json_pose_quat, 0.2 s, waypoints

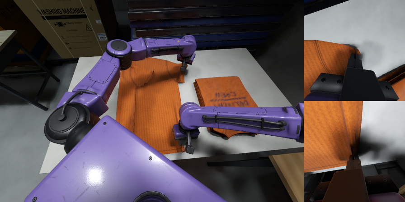R 264 -24 25, -19 -17 -97, 63 -78 1, 3. L 715 187 51, 42 3 -91, 11 -99 2, 3. Base. Head 34 60. Camera 105 38 584, 41 28 -87, 56 -83 0
{"right": {"position": [0.264, -0.024, 0.025], "rotation": [0.048, 0.935, 0.329, -0.121], "gripper": 0.003}, "left": {"position": [0.715, 0.187, 0.051], "rotation": [0.002, -0.975, -0.057, -0.215], "gripper": 0.003}, "base": [0.000, 0.000, 0.000], "head": [0.598, 1.049]}

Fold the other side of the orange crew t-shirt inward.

{"right": {"position": [0.261, -0.020, 0.036], "rotation": [0.056, 0.935, 0.328, -0.124], "gripper": 0.000}, "left": {"position": [0.703, 0.200, 0.090], "rotation": [-0.006, -0.968, -0.076, -0.237], "gripper": 0.000}}
